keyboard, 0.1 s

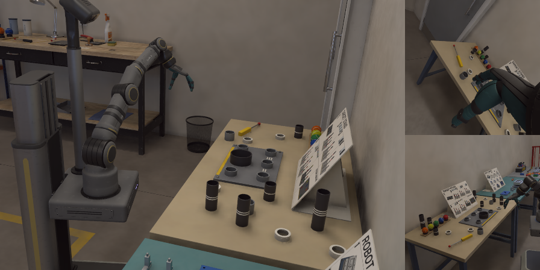R -78 463 1806, 0 100 0, 100 0 -2, 81, tips 13 -10 103, 18 89 104, 3 89 105. Base. Camera 701, 2 36 93, 100 -5 0

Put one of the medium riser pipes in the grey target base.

> d1 f1 B 21 9 -1.5
